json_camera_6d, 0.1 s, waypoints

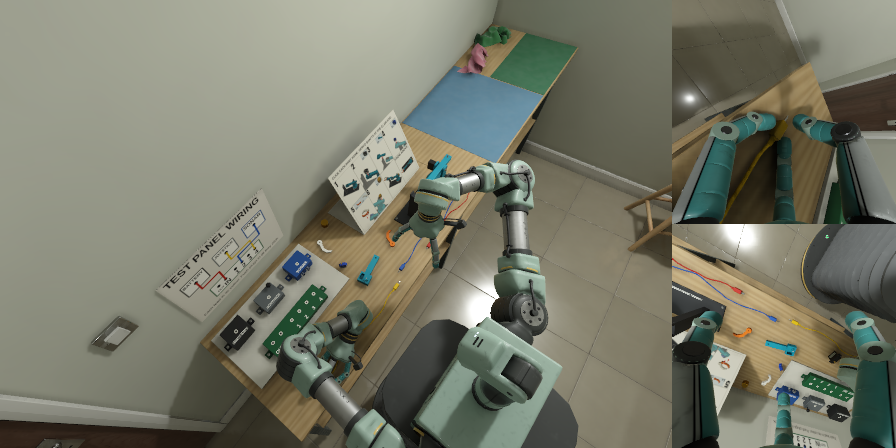R 261 52 1064, 10 52 85, -65 68 -34, 142, tips 0 -82 147, 71 41 147, -71 41 147. L -28 502 1145, -41 91 11, -37 -5 -93, 24, tips 0 20 147, 18 -9 146, -17 -9 146. Base. Camera 2069, -10 -52 -85
{"right": {"position": [0.261, 0.052, 1.064], "rotation": [0.752, 0.516, -0.410, -0.652, 0.677, -0.342], "gripper": 0.142, "thumb": [0.000, -0.082, 0.147], "index": [0.071, 0.041, 0.147], "middle": [-0.071, 0.041, 0.147]}, "left": {"position": [-0.028, 0.502, 1.145], "rotation": [0.834, 0.421, -0.357, -0.371, -0.052, -0.927], "gripper": 0.024, "thumb": [0.000, 0.020, 0.147], "index": [0.018, -0.009, 0.146], "middle": [-0.017, -0.009, 0.146]}, "base": [0.000, 0.000, 0.000]}

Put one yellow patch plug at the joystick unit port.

{"right": {"position": [0.261, 0.052, 1.064], "rotation": [0.752, 0.517, -0.409, -0.652, 0.677, -0.341], "gripper": 0.142, "thumb": [0.000, -0.082, 0.147], "index": [0.071, 0.041, 0.147], "middle": [-0.071, 0.041, 0.147]}, "left": {"position": [-0.028, 0.503, 1.146], "rotation": [0.832, 0.423, -0.358, -0.373, -0.052, -0.927], "gripper": 0.020, "thumb": [0.000, 0.016, 0.147], "index": [0.014, -0.008, 0.147], "middle": [-0.013, -0.008, 0.147]}, "base": [0.001, 0.001, 0.000]}
